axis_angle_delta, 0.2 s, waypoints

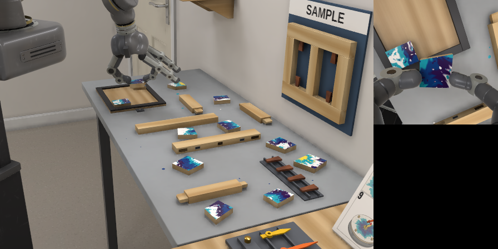R 528 -9 916, 27 2 -96, 43 -89 10, 36, tips 0 -31 158, 30 126 155, 0 28 160, -30 125 156. Base. Camera -577 -792 1355, 80 44 -40, 48 -88 0

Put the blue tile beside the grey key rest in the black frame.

position: 2.0 5.1 -0.7; rotation: 0.12 0.14 0.98 9.9; gripper: 2.1; thumb: 0.0 1.1 -0.5; index: 0.0 0.0 0.0; middle: 0.0 -1.9 -0.8; ring: 0.0 0.0 0.1
base: 0.0 0.0 0.0
